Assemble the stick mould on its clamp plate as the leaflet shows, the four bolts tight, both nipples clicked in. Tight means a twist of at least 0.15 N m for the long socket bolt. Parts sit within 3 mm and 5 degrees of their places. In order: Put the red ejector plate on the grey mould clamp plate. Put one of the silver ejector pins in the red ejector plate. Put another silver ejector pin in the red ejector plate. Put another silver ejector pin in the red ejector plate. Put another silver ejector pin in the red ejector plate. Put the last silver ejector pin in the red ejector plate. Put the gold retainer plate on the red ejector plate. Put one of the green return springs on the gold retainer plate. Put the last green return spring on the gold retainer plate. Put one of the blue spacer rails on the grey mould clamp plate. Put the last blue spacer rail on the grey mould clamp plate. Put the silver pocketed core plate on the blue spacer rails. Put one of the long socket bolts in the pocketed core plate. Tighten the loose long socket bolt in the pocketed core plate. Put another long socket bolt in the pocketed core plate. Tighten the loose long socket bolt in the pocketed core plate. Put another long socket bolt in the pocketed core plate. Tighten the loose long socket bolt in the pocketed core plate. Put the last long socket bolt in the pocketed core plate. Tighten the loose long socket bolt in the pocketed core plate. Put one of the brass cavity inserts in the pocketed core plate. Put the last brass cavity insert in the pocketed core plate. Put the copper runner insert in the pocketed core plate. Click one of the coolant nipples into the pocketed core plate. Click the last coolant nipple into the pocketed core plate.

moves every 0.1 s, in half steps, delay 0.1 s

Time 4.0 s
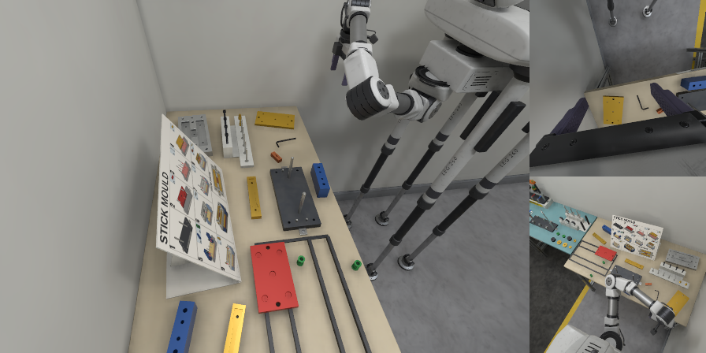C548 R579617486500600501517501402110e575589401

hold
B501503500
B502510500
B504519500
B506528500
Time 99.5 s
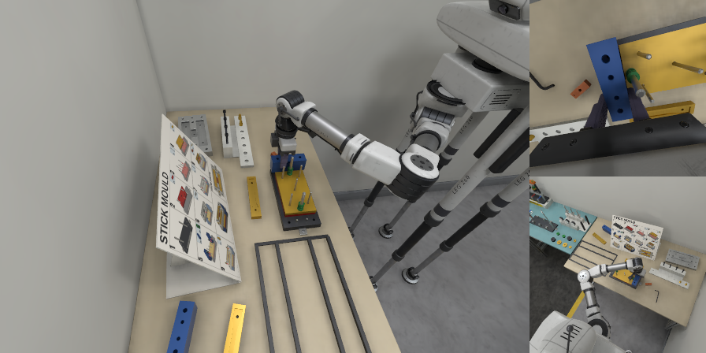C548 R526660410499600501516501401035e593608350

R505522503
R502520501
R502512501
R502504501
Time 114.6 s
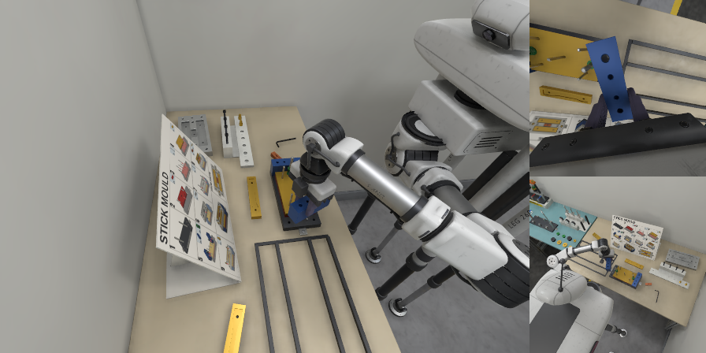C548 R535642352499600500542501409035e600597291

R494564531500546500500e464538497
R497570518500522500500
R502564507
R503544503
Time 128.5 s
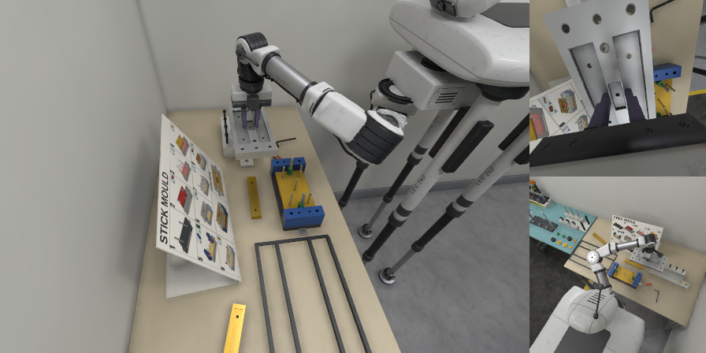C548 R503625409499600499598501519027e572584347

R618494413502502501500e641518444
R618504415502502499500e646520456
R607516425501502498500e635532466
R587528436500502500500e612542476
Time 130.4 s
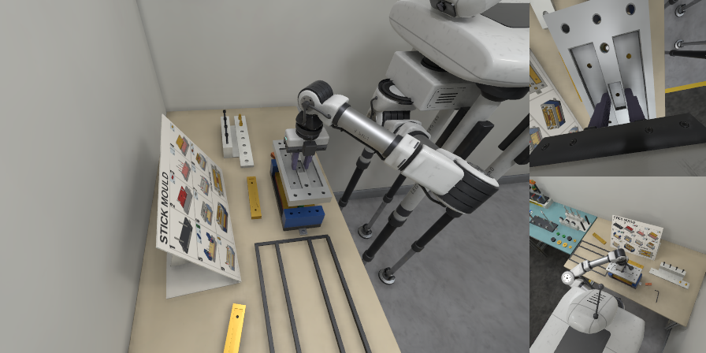C548 R535639385499600500599501516027e610598334

R500492500
R500490500
hold
hold
R502496501
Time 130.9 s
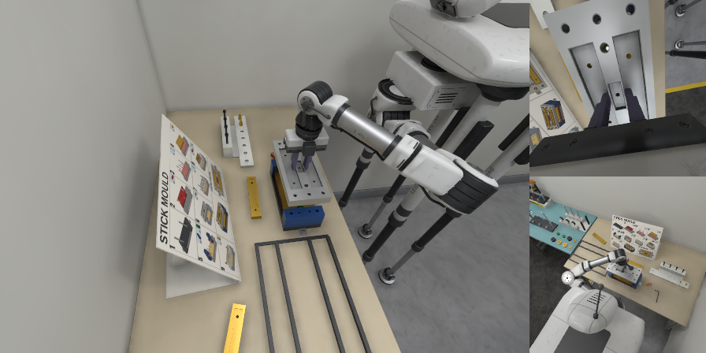C548 R535640385499600500599501516027e609598334

R502506499
R502512499501500498500
R500508500
R499500502
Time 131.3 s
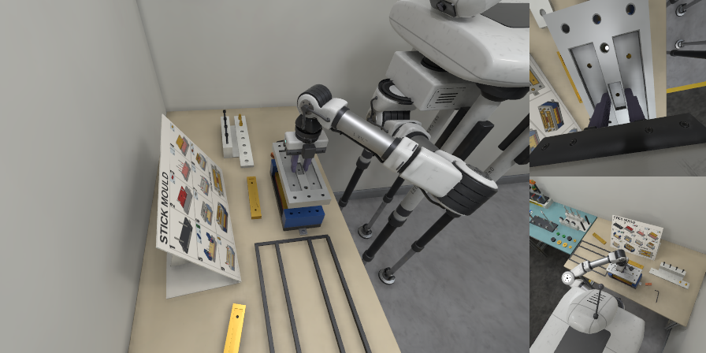C548 R535643385500600500599500516027e609599334

hold
hold
hold
R500504500
R500518500
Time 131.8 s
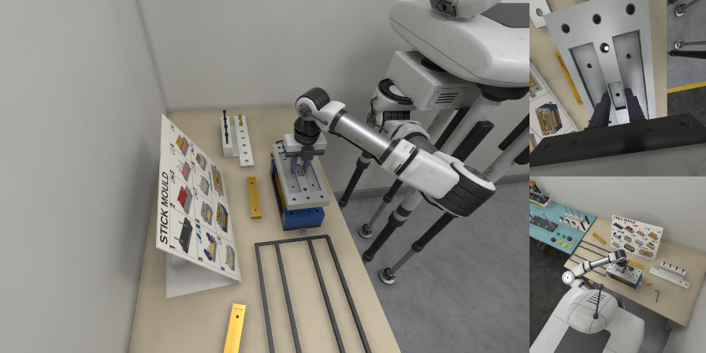C548 R535644385500600500599500516027e609600334

R500536500
R500540500
R500532500
R500514500
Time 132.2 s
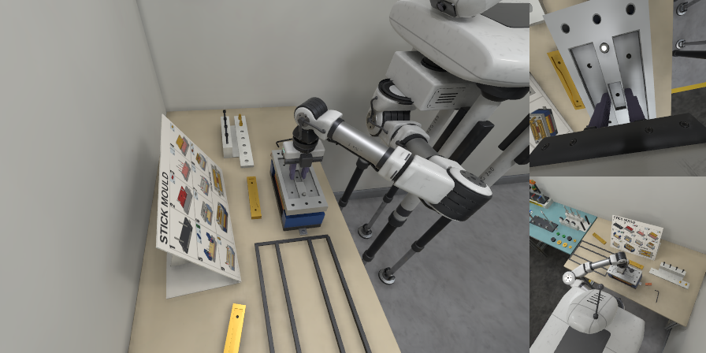C548 R535653385500600500599500516027e609604333

R502500501
hold
R500492500500500500500
hold
hold
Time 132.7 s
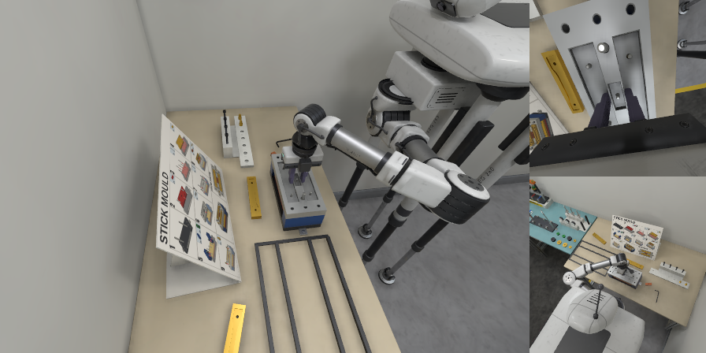C548 R535655385500600500599500516027e609605333

R500500500500500500516
hold
hold
hold
hold
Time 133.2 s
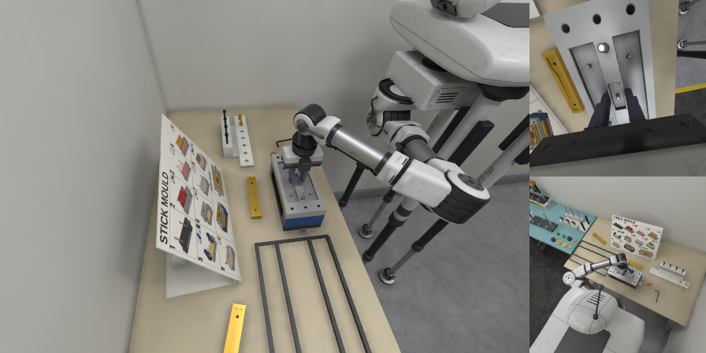C548 R535655385499600500599501516032e609605333

hold
hold
R502486501
R500468500
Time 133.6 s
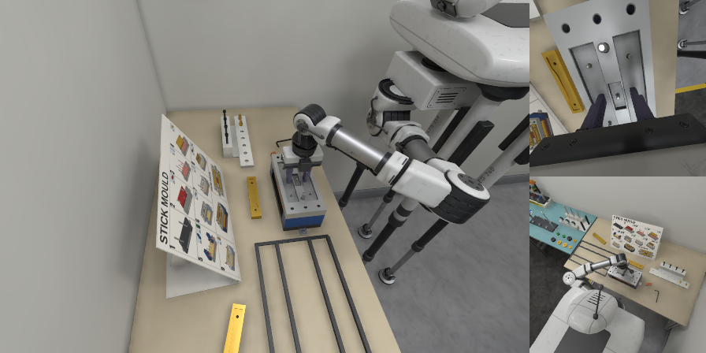C548 R535654385500600500599500516043e609605333

R499446498
R498434499
R498440499
R500458500
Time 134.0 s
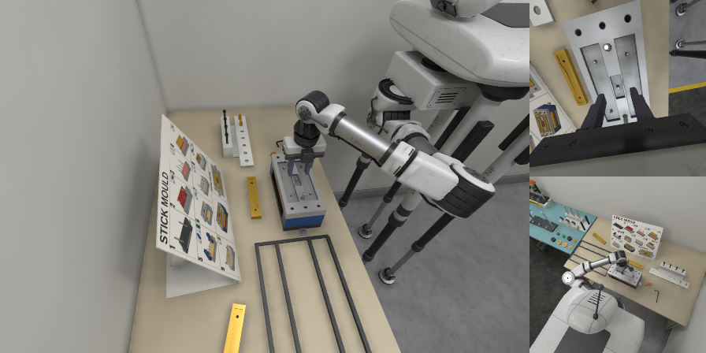C548 R535643385499600500599501516043e609599334

R502480501
hold
R500498500
hold
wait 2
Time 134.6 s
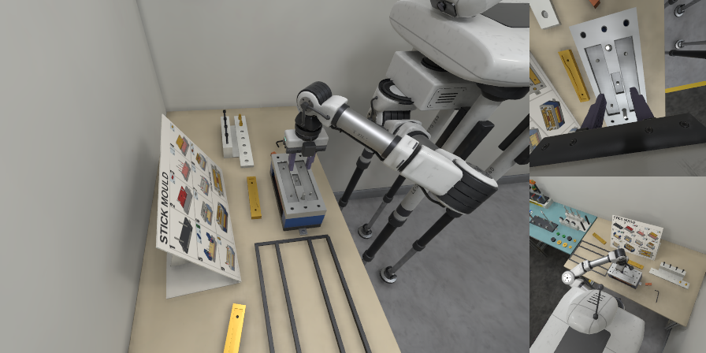C548 R535640385500600500599500516043e609598334

hold
R498502499
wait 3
B500501500
B498505500
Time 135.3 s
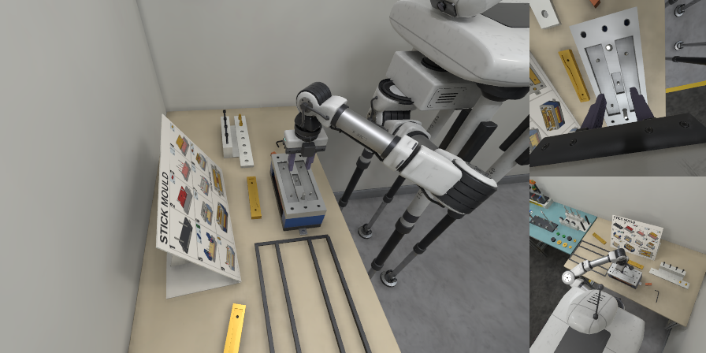C548 R535640384500600500599500516043e609598334

R501500498 B496513500
B492523500
B490531500
B487537500
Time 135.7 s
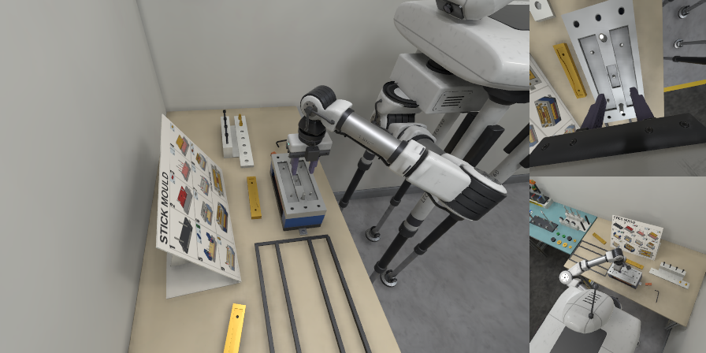C548 R539640377500600500599500516043e613598327

B487539501
B487538501
B489534500
B491528500
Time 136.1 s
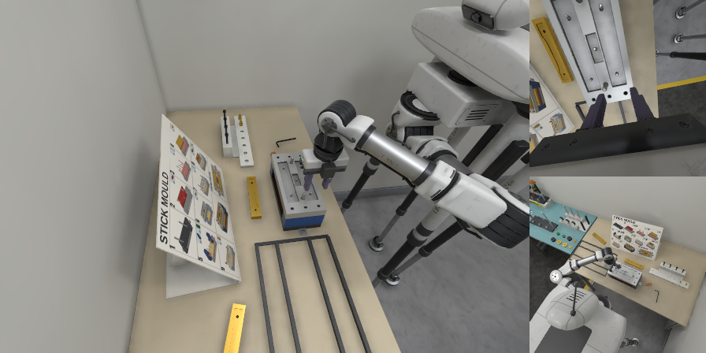C548 R547640363499600500599501516043e621598313

B493519500
B496509500
hold
hold
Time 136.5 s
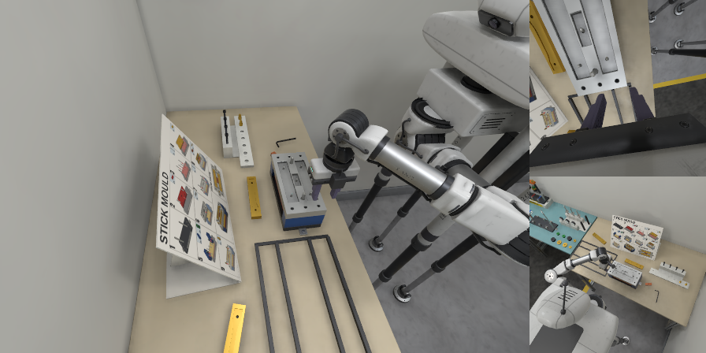C548 R550640358499600500599501516043e624598308

hold
hold
hold
hold
R491500510500492500490
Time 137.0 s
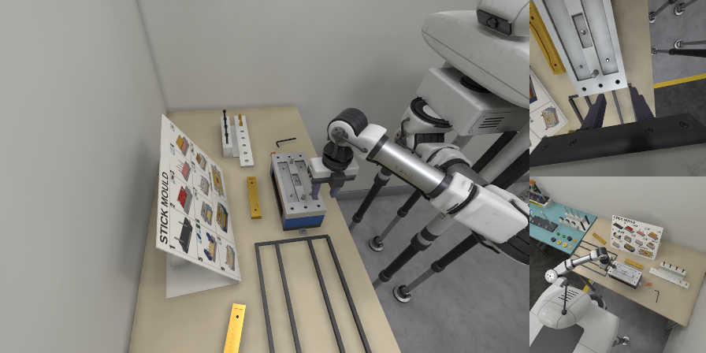C548 R549640358500600500599500516043e623598308

R478500521500482500500
R457500544500466500500
R440500563500454500500
R426500577500442500500
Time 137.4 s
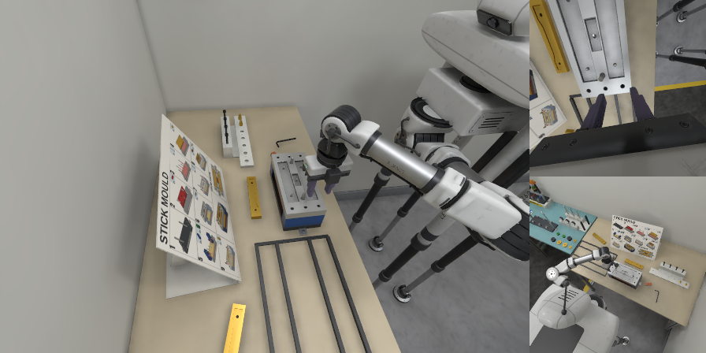C548 R544640364500600500595500532038e613592310

R420500582502438501500e385466534
R417498586501436502500e381486536
R417498586499434502500e385490542
R419500586499434502500e385500550
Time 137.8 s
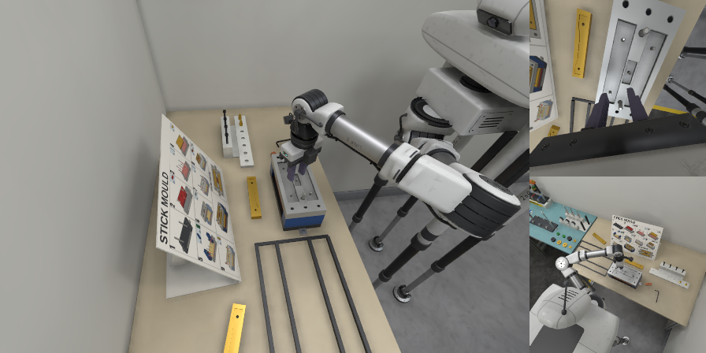C548 R528640380500600500573500568033e589587318

R419502586500434500500e392500556
R417502586502434501500e395510561
R415500585501434502500e400512566
R415500587501436502500e408504575
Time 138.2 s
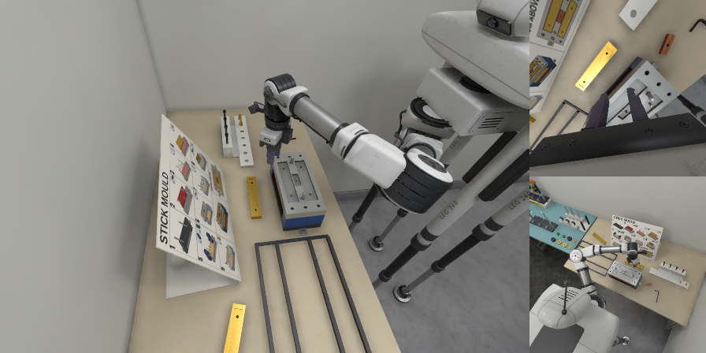C548 R512640397500600500535500594033e568588330

R415498587499436502500e417490586
R417498587500434500500
R416500589500434500500
R418500590499434502500
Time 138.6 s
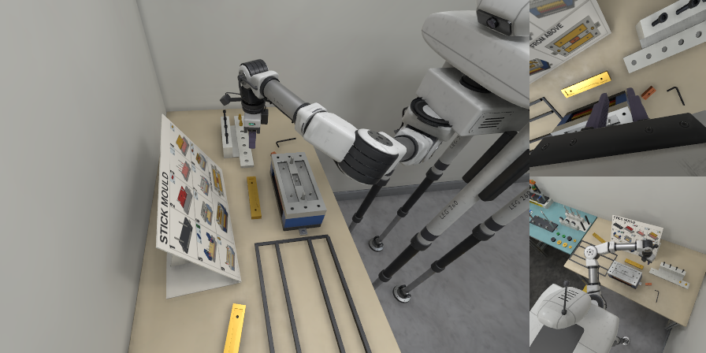C548 R495640415501600500491500600033e552586349

R421502589499436502500
R427506578501442502500
R437516564501448502500
R455530544499460502500
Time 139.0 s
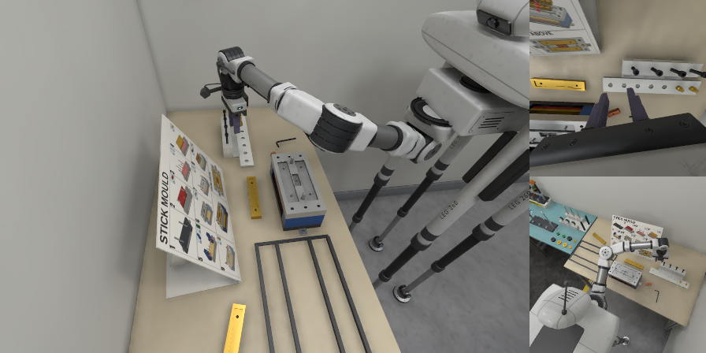C548 R480640431501600500451500587033e542587368

R472540526500474500500
R485536509500486500500
R494524498
R499512498
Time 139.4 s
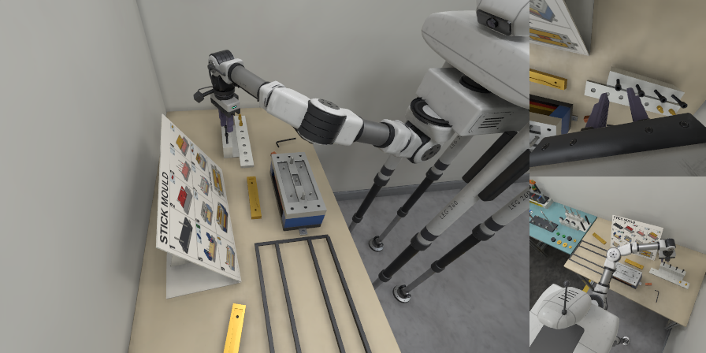C548 R475647436501600500437501577033e539590373

R498506499
hold
hold
hold
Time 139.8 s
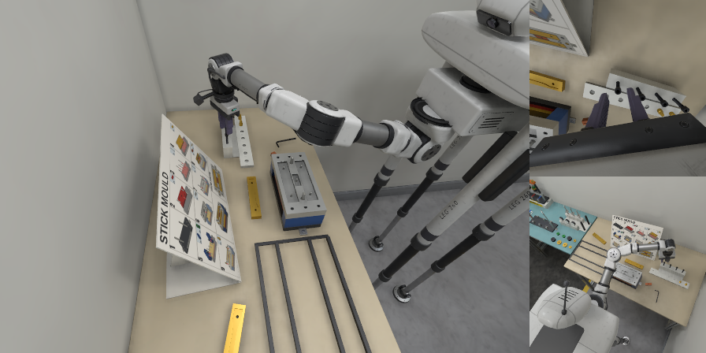C548 R475648436500600500437500577033e539590373

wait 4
R501500502
hold
hold
hold
R500512500
R500524500501502498500
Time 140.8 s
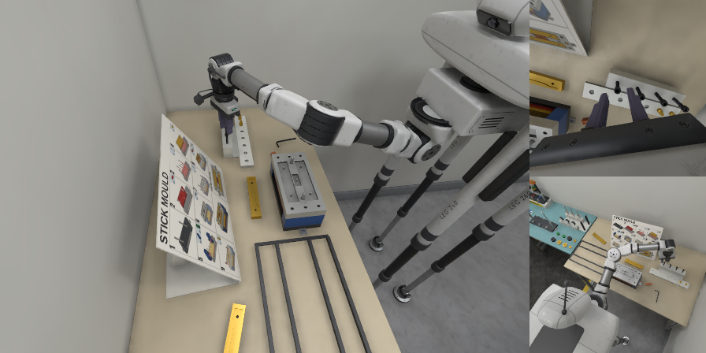C548 R475648436500600500437500577033e539591373

R500528500
R498522499500500500467
R500514500
hold
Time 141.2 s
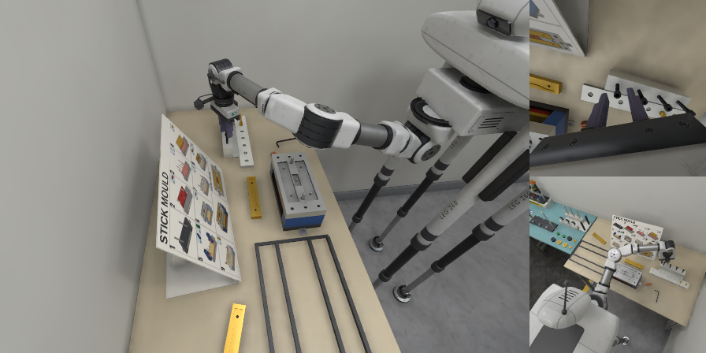C548 R475653436501600500437501578033e538593372

R500502500
hold
hold
hold
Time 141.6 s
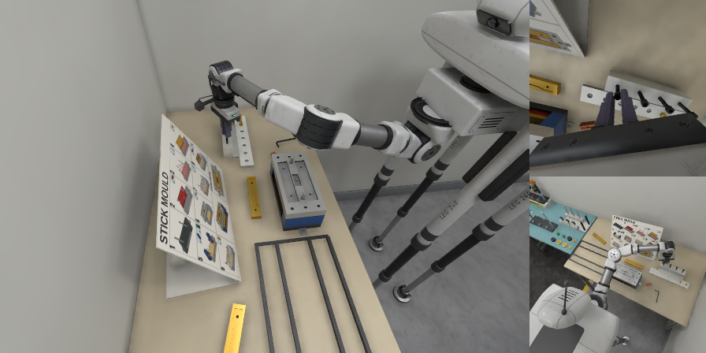C548 R475654436501600500437501578012e538593372

hold
R500488500
R500472500
R501450498
R501438496
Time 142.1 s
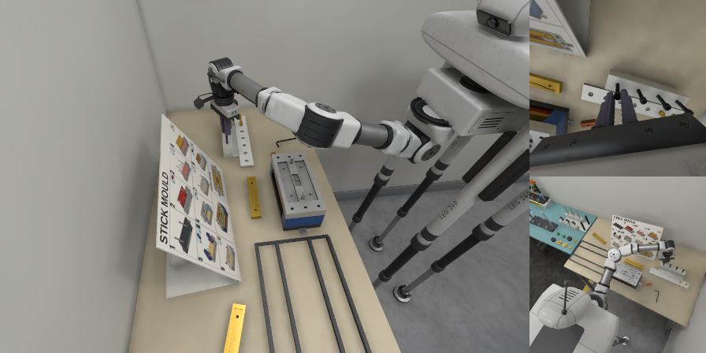C548 R475649436501600500437501578012e539591373

R501436496
R501444498
R500466500
R500486500
